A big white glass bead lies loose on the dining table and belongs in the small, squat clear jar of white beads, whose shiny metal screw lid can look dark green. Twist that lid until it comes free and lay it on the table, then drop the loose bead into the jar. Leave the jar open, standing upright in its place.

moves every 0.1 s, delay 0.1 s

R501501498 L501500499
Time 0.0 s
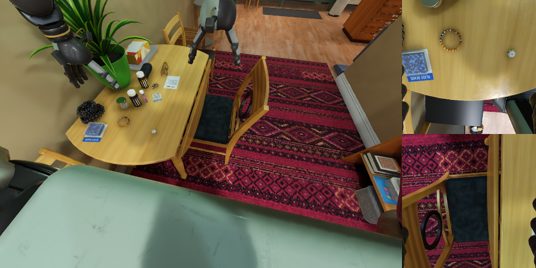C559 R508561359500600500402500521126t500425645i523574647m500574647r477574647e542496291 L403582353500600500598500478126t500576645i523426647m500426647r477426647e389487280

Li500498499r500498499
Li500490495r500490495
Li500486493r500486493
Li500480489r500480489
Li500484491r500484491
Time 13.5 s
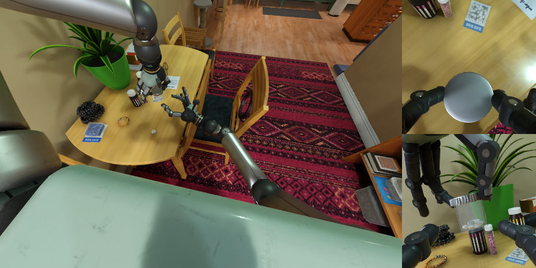C559 R459616366416469545542515589062t500459645i523603629m500539646r477603629e553627264 L447607373482594529584500554044t500531644i523422644m500470646r477422644e406506316

R481499510t500499500i500501499r500501499
R485499508
R489500505 L501500499
R493501503
R496500502e500497506
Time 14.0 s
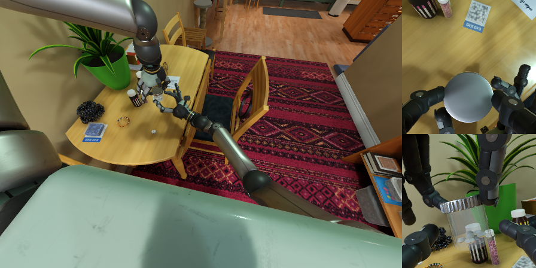C559 R449615371416469545543514589063t500459645i523602629m500539646r477602629e546623271 L447607373482594529584500554044t500531644i523422644m500470646r477422644e406506316

Re502498504
hold
hold
Rt500503500m500497500
Rt500505500m500495500
hold
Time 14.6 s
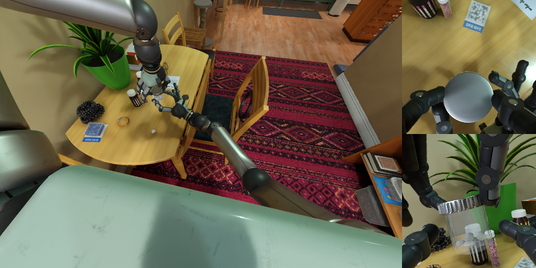C559 R448615372416469546543514589062t500459645i523603629m500539646r477603629e546622272 L447607373482594529584500554044t500531644i523422644m500470646r477422644e406506316

Rt500505500m500495500
Rt500505500m500495500
Rm500495500
Rt500505500m500495500
Rt500504500m500495500
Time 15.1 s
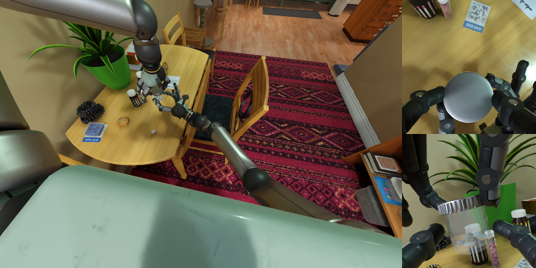C559 R448615372416469546543514589049t500465645i523603629m500532646r477603629e546622272 L447607373482594529584500554044t500531644i523422644m500470646r477422644e406506316

Rt500505500m500495500
Rt500504500m500495500
Rt500505500m500495500
Rt500505500m500501500
Rt500506499i500499501m500490498r500499501
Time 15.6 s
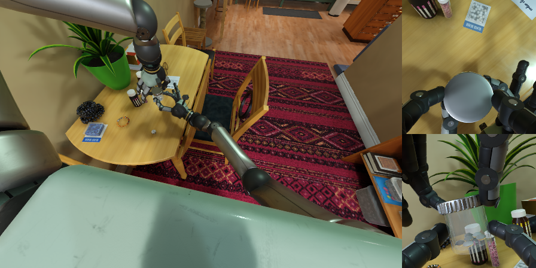C559 R448615372416469546543514589039t500470645i523603629m500527647r477603629e546622272 L447607373482594529584500554044t500531644i523422644m500470646r477422644e406506316

Rt500519494i500495504m500470488r500495504
Rt500529487i500494505m500454475r500494505
Rt500533485i500494505m500452472r500494505
Rt500534485i500494505m500452472r500494505
Rt500533485i500494505r500494505
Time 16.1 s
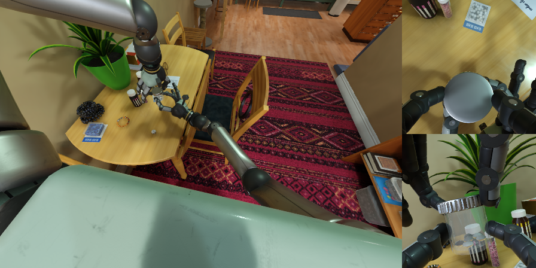C559 R448615372416469546543514589034t500473644i523598633m500525646r477598633e546622272 L447607373482594529584500554044t500531644i523422644m500470646r477422644e406506316

Ri500493505r500493505
R502501499i500493504r500493504
Ri500494504r500494504
Ri500494504r500494504
R501501499i500493504r500493504
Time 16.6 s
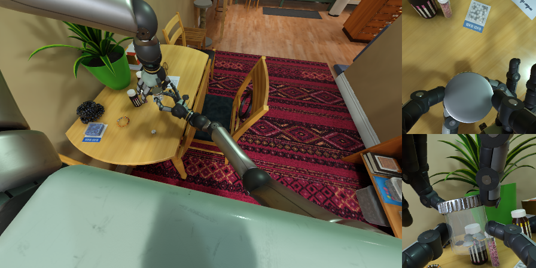C559 R448615372416469546543514589034t500473644i523588640m500525646r477588640e546622272 L447607373482594529584500554044t500531644i523422644m500470646r477422644e406506316

Ri500496502r500496502
Lt500471490i500501501m500543482r500501501
Ri500499500r500498500 Lt500476494m500536489
Ri500497501r500497501 Lt500499504i500502501m500511501r500502501
Lt500526506i500503501m500479505r500503501
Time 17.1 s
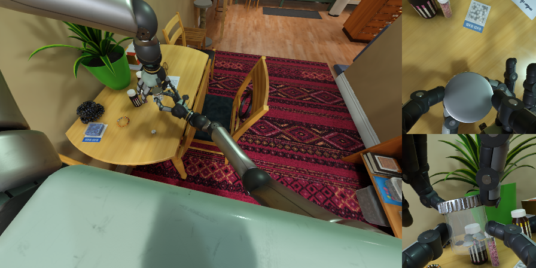C559 R448615372416469546543514589034t500473644i523583643m500525646r477582643e546622272 L447607373482594529584500554044t500531644i523422645m500469646r477422645e406506316

Ri500496501r500497502 Lt500542500i500504501m500466501r500504501
Lt500539497m500464499
Lt500527495m500475496
Lm500486497
Lt500506498m500490498
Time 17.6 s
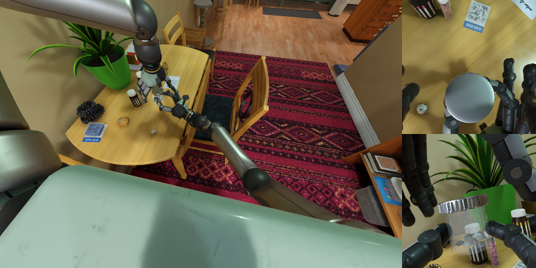C559 R448615372416470546543515589034t500473644i523577645m500525646r477578645e546622272 L447607373482594529584500554116t500569647i523426646m500436649r477426646e406506316

L501500499499501500500t500501499i500502500m500499499r500502500
L500500499497504499500t500496499i500506500m500505499r500506500
L499500499494508498500t500493499i500509500m500510499r500509500
L499499499488516495500t500490499i500511500m500510499r500511500
L499498500483523494500t500490500i500511500m500510500r500511500
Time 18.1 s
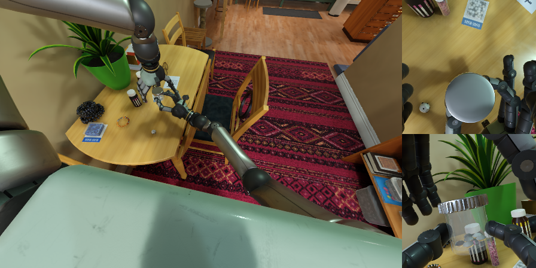C559 R448615372416469546543514589034t500473644i523577645m500525646r477578646e546622272 L447607373485596525587501549118t500570645i523432647m500434647r477432647e404507315

L499498501482528494500t500491500i500511500m500511500r500511500
L499499500485531495500t500493500i500511500m500511500r500511500
L500500499490535498500t500494500i500511500m500512500r500511500
L500500499495537500500t500493500i500512500m500512500r500512500e509497503
L501500499498539500500t500492500i500512500m500512500r500512500
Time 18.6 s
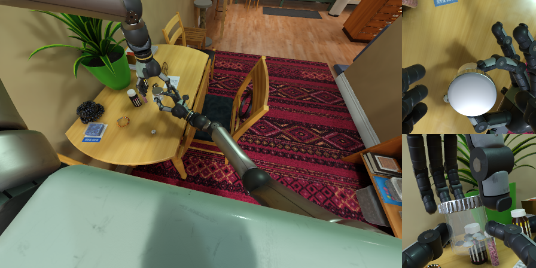C559 R449615372416470546543515589034t500473644i523577645m500525646r477578646e546622272 L446607373500600501600501496091t500558645i523449647m500450647r477448647e405506315

L501501498499539499500t500491500i500510500m500505500r500510500
L500501499500537500500t500491500i500505500m500505500r500505500
L500501499501535500500t500490500i500503500r500503500
L501501498500526500500t500490500i500502500r500502500
L501501498500517500500t500498500i500503500m500502500r500503500
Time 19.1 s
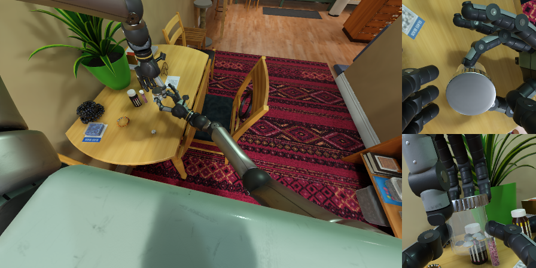C559 R448615372416469546543514589034t500473644i523577645m500525646r477578646e546622272 L446607373500600500574500433070t500548645i523460647m500461647r477460647e408503315

L501501499500508500500t500487498i500511499m500510499r500511499
Lt500499499i500503500m500503500r500503500
Lt500496500i500504500m500505500r500504500
Lt500496500i500504500m500504500r500504500
hold
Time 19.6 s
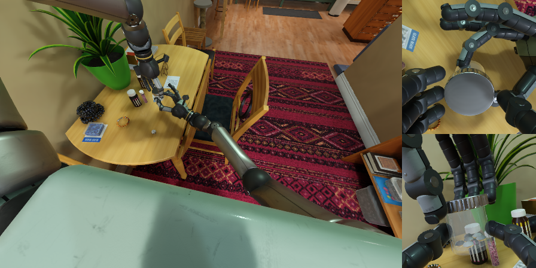C559 R448615372416469546543514589034t500473644i523577645m500525646r477578646e546622272 L446607373500600499562499422055t500540645i523467646m500466646r477467646e409502314

Lt500495500i500505500m500505500r500505500
Lt500495500i500504500m500499500r500504500
Lt500495500i500504500r500504500
Lt500501500i500504500r500504500
Lt500501500i500504500r500504500
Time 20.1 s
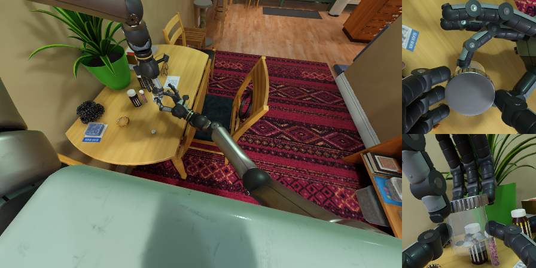C559 R448615372416469546543514589034t500473644i523577645m500525646r477578646e546622272 L446607373500600499562499422049t500534645i523473646m500468647r477473646e409502314

Li500499500r500504500
Li500499500r500504500
Lr500504500
Lr500504500
Lr500504500
Lr500504500
Lr500504500
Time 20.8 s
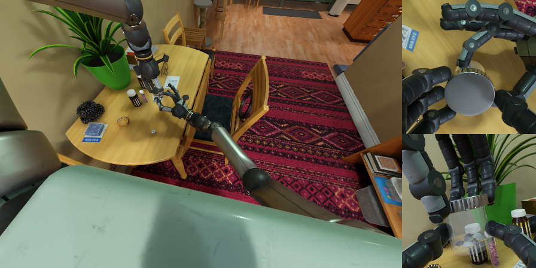C559 R448615372416469546543514589034t500473644i523577645m500525646r477578646e546622272 L446607373500600499563499422050t500535645i523473647m500467647r477481646e409502314

Lt500494499i500503499m500503499r500502499
Lt500481495i500510498m500510498r500508497
Lt500469489i500516495m500516496r500514494
Lt500466487i500518495m500518496r500517494
Lt500467487i500519494m500520495r500517493
hold
L501499499501496500500
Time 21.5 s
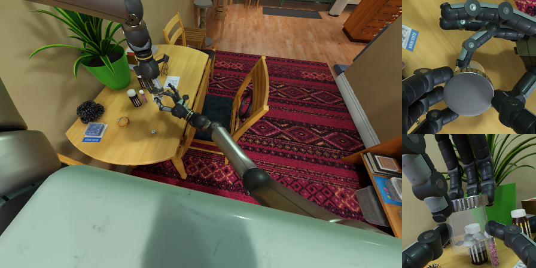C559 R448615372416469546543515589034t500473644i523577645m500525646r477578646e546622272 L446607373500600499563499422044t500531644i523475646m500469646r477484646e409502314

L501499499501492500500r500517494
L501499499500490500500e499504502
L501500499500489500500
L501500499500488500500
Rt500530487m500450470r500501499 L501499498500488500500
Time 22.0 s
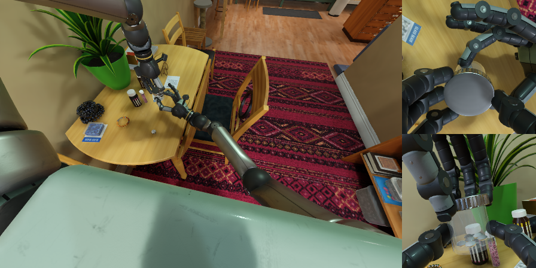C559 R448615372416469545543515589034t500475643i523577645m500526647r477578646e546622272 L446607373500600500572500431044t500531644i523475646m500469646r477484646e407504315

L501499498500488500500
R501501499500501500500m500448468r500500499 L501499498500487501500
L501499499500487501500
Rt500527489m500449468r500499500 L501500499500486500500
L501500498500486500500
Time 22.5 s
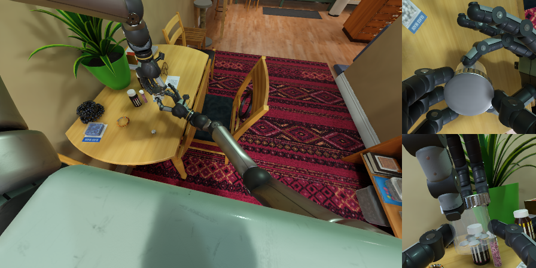C559 R449615372416469544541515590033t500477642i523577645m500528648r477578645e546622273 L447607373500600500585500447044t500531644i523476646m500469646r477483646e407504315

L501499498500486500500
L501499499500485500500i500520494m500521495r500511495
L501499499500483500500
L501499499500480501500e499505503
L501499499500477501500
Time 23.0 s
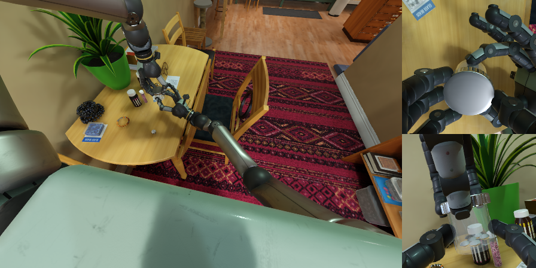C559 R449615372415469543541515590033t500477642i523577645m500528648r477578645e547622273 L447607372501600500595499469044t500530644i523475646m500469646r477487645e406506315

L501499499500475500500
Rt500526490m500448467 L501499499500476500500
L501500499500485501500
Rm500448466 L501500499500494501500
L501499499t500471490i500519494m500519495r500508497
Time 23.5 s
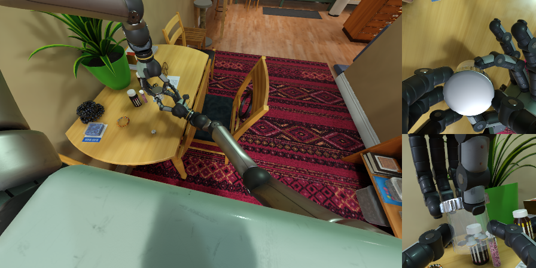C559 R449615372416469544542515590034t500475643i523577645m500526647r477578645e546622272 L447607372500600499600500505043t500530644i523475647m500469646r477488645e405508316

Rt500530488m500450469 Lt500468488i500521493m500521494r500510496
L501499499501500500500t500473491i500515495r500505498
Lt500478495i500504500m500512498r500498501
Lt500500505i500478505m500492504r500462507
Lt500528506i500449498m500470503r500434499
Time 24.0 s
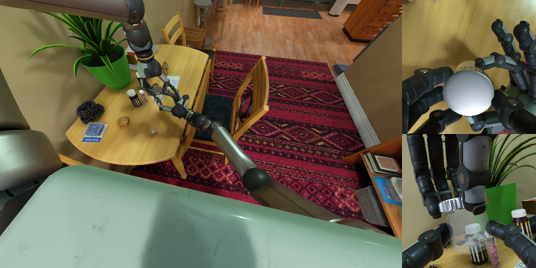C559 R449615372416469545543515589034t500474644i523577645m500525646r477578645e546622272 L447607372500600499600500506044t500530644i523474647m500469646r477487645e405508316

Lt500543502i500434486m500463500r500426489
Lt500540498i500448483m500470497r500448484
Lt500527495m500480496r500473487
Li500487491r500486491
Lt500508498i500490492m500495499r500490493
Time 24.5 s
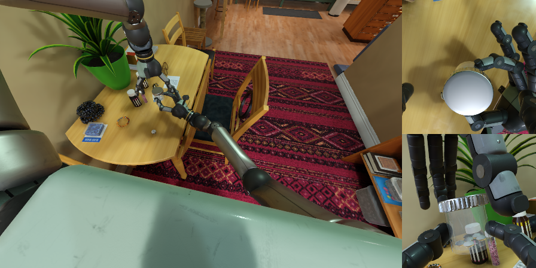C559 R449615372416469545543515589034t500473644i523577645m500525646r477578645e546622272 L447607372500600500600500506119t500568648i523407637m500431648r477410638e405508316

Lt500505498r500492494
L500500499500503500500t500500499i500495496m500502500r500494495
L500500500500510500500t500494499m500506500
L501499502500519500500t500491500m500509500
L501499502500529500500t500490500m500510500
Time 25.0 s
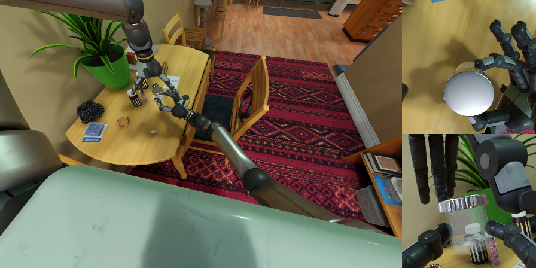C559 R449615372416469545543515589034t500473644i523577645m500525646r477578645e546622272 L447607373500600500600500500126t500572645i523397629m500428647r477398630e405507316

L500499502500535500500t500490500m500511500e506494499
L500499500501537500500t500492499m500511499
L501500499500536500500t500494499m500511499
L501500499500529500500t500495499m500510499
L501500499500521500500t500494500m500510500
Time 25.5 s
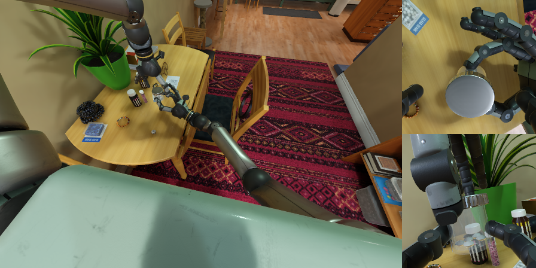C559 R449615372416469545543515589034t500473644i523577645m500525646r477578645e546622272 L447606374500600500581500441096t500559645i523397629m500445647r477398629e408504315

L500500499500510500500t500493500m500511500
L500500498500503500500t500492500m500512501
Lt500491500m500512500
L501500499t500491500m500512500
Lt500491500m500512500
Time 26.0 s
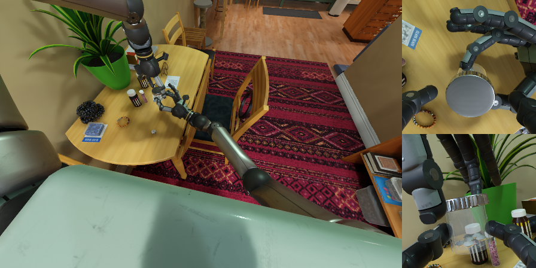C559 R449615372416469545543515589034t500473644i523577645m500525646r477578645e546622272 L447606374500600500568500427073t500551645i523397629m500461647r477398629e409502315

Lt500491500m500511500
Lt500491500m500505500
Lt500491500m500499500
Lt500490500
Lt500489500
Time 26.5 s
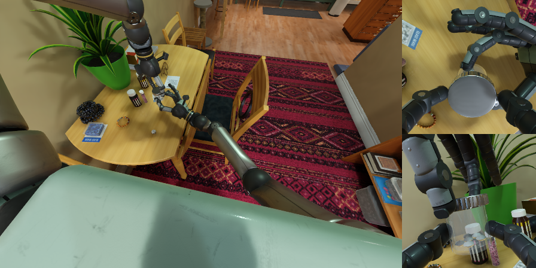C559 R449615372416469545543515589034t500473644i523577645m500525646r477578645e546622272 L447606374500600500568500427051t500539645i523397629m500470647r477398629e409502315

Lt500499499m500504499
Lt500496499i500504503m500515497r500503503
Lt500491497i500506505m500525493r500506505
L501500498500497500500t500486497i500506505m500526492
L501500498500486500500t500484496i500506505r500506505e497505502
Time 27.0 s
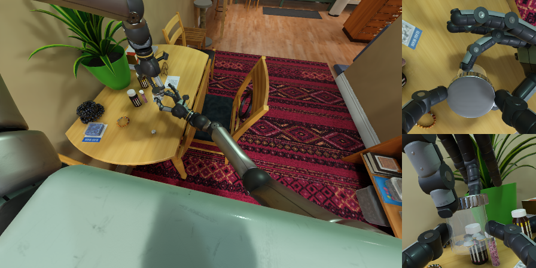C559 R449615372416469545543515589034t500473644i523577645m500525646r477578645e546622272 L447606374500600500568500427047t500536645i523400631m500471646r477400631e409502315

L501501498500474500500i500506505r500506505
L501501499500462500500i500507505r500507505
L501500499500454500500t500485497i500507504r500507505
L501499498500450500500i500507504r500507504e494510504
L501499498500450500500i500507504r500507504
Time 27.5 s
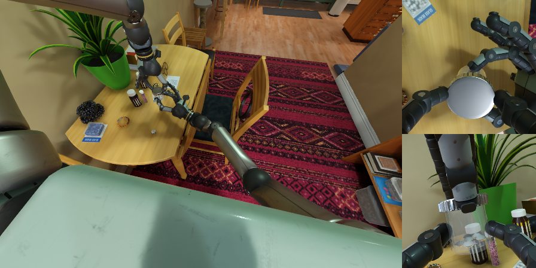C559 R449615372416469545543515589034t500473644i523577645m500525646r477578645e546622272 L447606374500600500596500473046t500535645i523410639m500471646r477409638e407506316

L502500498500449500500i500507504
L502500499501449500500i500507504r500506503
L502500499501449500500i500506503r500505503e496510504
L502500499500449500500
L502500499500449499500i500503501r500504502e500503502
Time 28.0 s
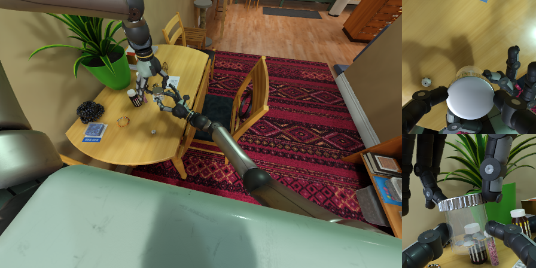C559 R449616372416469545543515589034t500473644i523577645m500525646r477578645e546622272 L447606374499600500579500562046t500534645i523419644m500471646r477418643e403511317

L502499500501449500500i500502501r500502501
L502499500501450500500
L502500500501450500500e502499500
L501500500501449500500
L501499500502450500500e501499500
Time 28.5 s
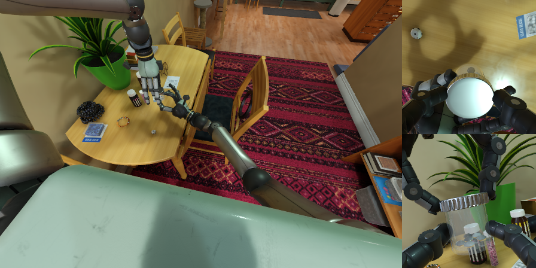C559 R449616372416469546543515589034t500474644i523577645m500525646r477578645e546622272 L447606373500600499495501600045t500534645i523422645m500471646r477421645e403512318

L501500501502450500500
L501500501501449500500e502500501
L500500501501449500500e505495500
L500499501501450501500
L500499501501450501500
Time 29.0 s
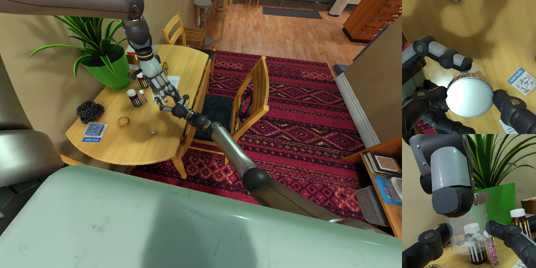C559 R449616372416469546543515589033t500474644i523577645m500525646r477578645e546622272 L447606373501600499416501555046t500534645i523422645m500471646r477421645e403512317

L500500501501449501500e503499501
L500500501501448501500
L500500500501451501500e503498500
L500500500501461500500
L500500499501472500500
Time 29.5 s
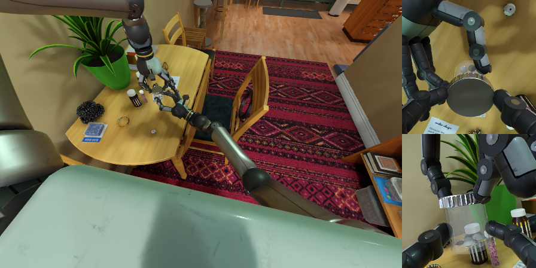C559 R449615372416470546543515589033t500473644i523577645m500525646r477578645e546622272 L447606374500600500406500466045t500534645i523422645m500471646r477421645e403512318

L500499499500486500500
L500497499
L501495500
L501495499
hold
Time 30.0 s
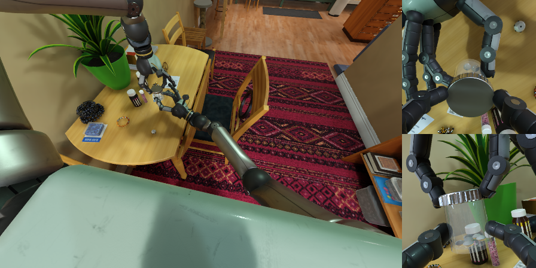C559 R448615372416469545543515589034t500473644i523577645m500525646r477578645e546622272 L447604374500600500418500443045t500534645i523422645m500471646r477421645e402512317

hold
hold
hold
L501500499
hold
L501501498
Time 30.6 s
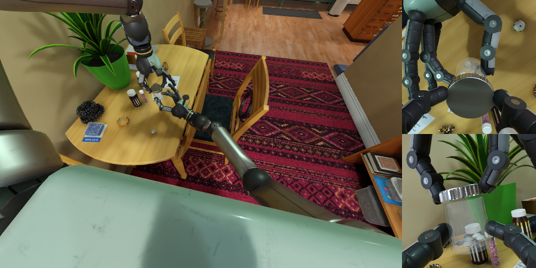C559 R449615372416469545543515589034t500473644i523577645m500525646r477578645e546622272 L447603374500600500418500443045t500534645i523422645m500471646r477421645e402512317

hold
hold
L499498498500503500500
L496495496500509500500
L491491492500519500500
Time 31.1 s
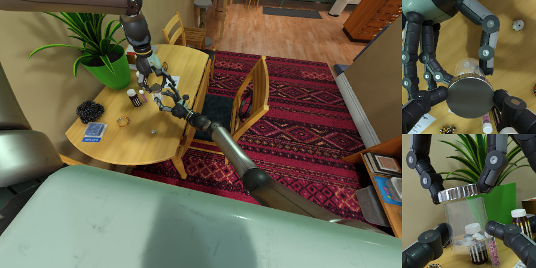C559 R449615372416469545543515589034t500473644i523577645m500525646r477578645e546622272 L446603373500600500416500446045t500534645i523422645m500471646r477421645e402511317

L486490489500527500500
L481492487500532500500
L478496485500535501500
L476501483500539501500
L476505483500541500500
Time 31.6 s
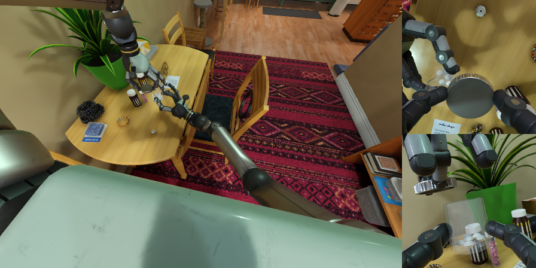C559 R449615372416469545543515589034t500473644i523577645m500525646r477578645e546622272 L437599367500600500400500500045t500534645i523422645m500471646r477421645e396507310

L480511485500540500500
L486516489500538500500
L490522492500538501500
L494527495500538501500
L496531495500539500500
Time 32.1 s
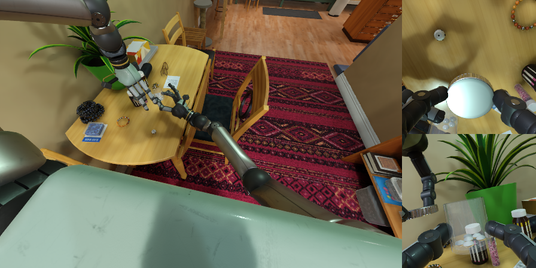C559 R449615372416469545543515589034t500473644i523577645m500525646r477578645e546622272 L428608362500600500426500567045t500534645i523422645m500471646r477421645e388508304

L496533496500540500500e499509507
L496531496500540500500e500509507
L496530496500539500500
L496530496500538500500
L497530496501537500500
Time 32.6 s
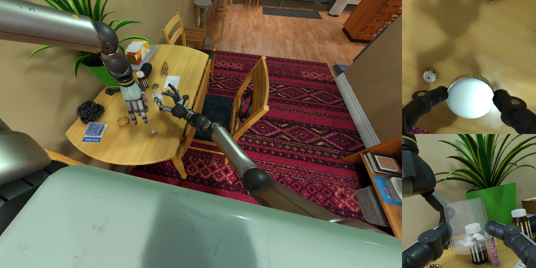C559 R449615372416469545543515589034t500473644i523577645m500525646r477578645e546622272 L425625360500600499491501600045t500534645i523422645m500471646r477421645e389512308

L497531496501537500500
L496530496500535500500
L497527497500526500500
L499523498500516499500
L500519498500507499500
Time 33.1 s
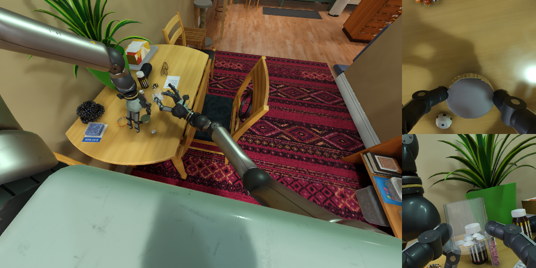C559 R449615372416469545543515589034t500473644i523577645m500525646r477578645e546622272 L423641358500600499548501588045t500534645i523422645m500471646r477421645e392517313

L500516499501502500500
L501512499
L501507499t500489498m500519495
Lt500496499m500507499
L500501499t500501500m500499500
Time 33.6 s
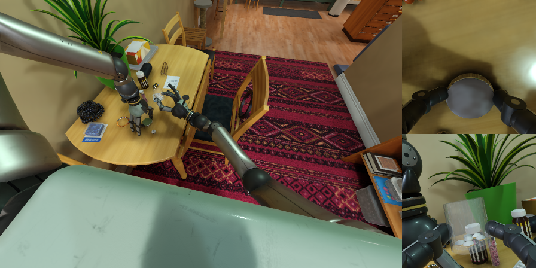C559 R449615372416469545543515589034t500473644i523577645m500525646r477578645e546622272 L423647358500600500552500586045t500534645i523422645m500471646r477421645e393521316

hold
Lt500501500m500499500
Lt500501500
L501500499t500503500m500498500
Lt500507500i500492496m500492500r500492496
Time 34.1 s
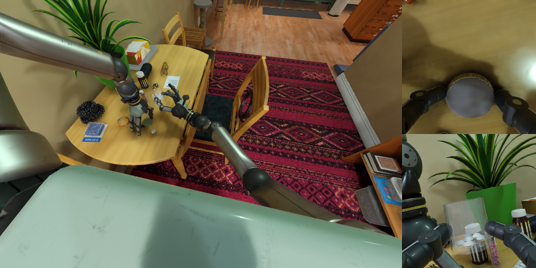C559 R449615372416469545543515589034t500473644i523577645m500525646r477578645e546622272 L423647358500600500552500586050t500536645i523422645m500469647r477421645e393521316

Lt500507500i500486492m500491500r500487492
Lt500504500i500484491m500494500r500486492
Lt500501500i500485490r500488492
Lt500499500i500488491r500489491
L500499499t500498500i500491493m500501500r500491492
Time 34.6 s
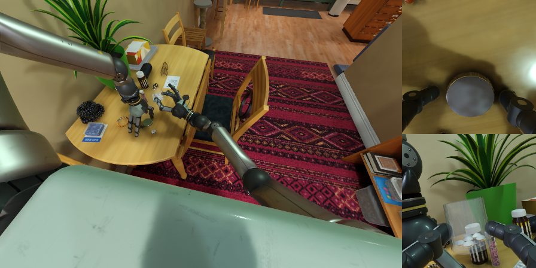C559 R449615372416469545543515589034t500473644i523577645m500525646r477578645e546622272 L423647358500600500552500586063t500542645i523405635m500461647r477405636e393521316

L500496499t500497500i500495496m500505500r500494495
L501490499500501500500t500499500i500497497m500501500r500496497
L502478499501505501500t500499500i500499499
L502467499502508502500
L503456500503513503500i500497497e498473483
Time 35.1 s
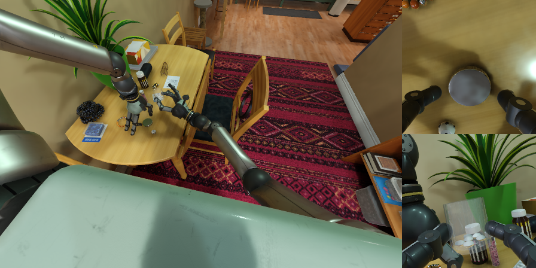C559 R449615372416469545543515589034t500473644i523577645m500525646r477578645e546622272 L424640358499600501556500583059t500540645i523400631m500463647r477397629e393517314

L504449500504517504500e499470480
L505445500505519505500e496474478
L505445501505520505500e497476478
L508449503505519505500e502477481
L514455506506518506500e504484488
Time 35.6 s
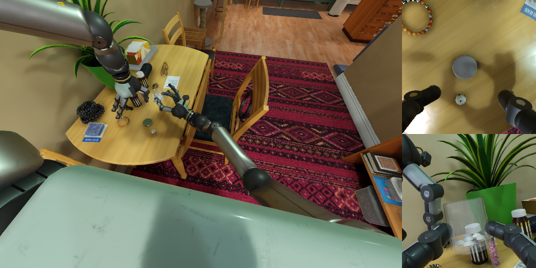C559 R449615372416469545543515589034t500473644i523577645m500525646r477578645e546622272 L426612360494599511580498560060t500540645i523400631m500462647r477397629e390504302

L524469511507515506500e508494502
L532482517509511506500e516498514
L536496520509508505500e522503523
L535505520508506504500e522510526
L528510515505503502500e518514524
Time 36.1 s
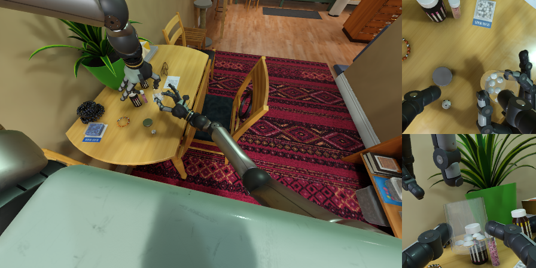C559 R449616372416469545543515589034t500473644i523577645m500525646r477578645e546622272 L440601369488595528591500540060t500540645i523400631m500462647r477397629e396500305

L519514509503501501500e514511518
L510514504e509507511
L505514501
L502511500
L501507499
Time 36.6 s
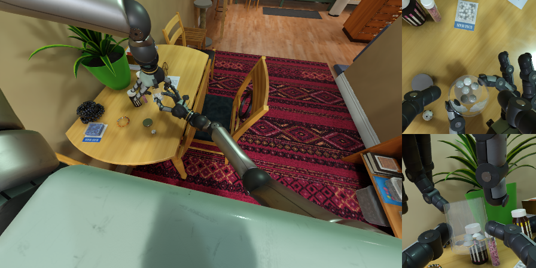C559 R448615372416469545543515589034t500473644i523577645m500525646r477578645e546622272 L447608373487594531592500539060t500540645i523400631m500462647r477397629e403506314

hold
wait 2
Rt500527490i500500501m500457476 Lt500497500i500498498m500504500
Rt500523492m500461480 Lt500493500m500507500
Rt500521493m500465483 Lt500490500m500510500
Rt500519494m500467485 Lt500488500m500512500
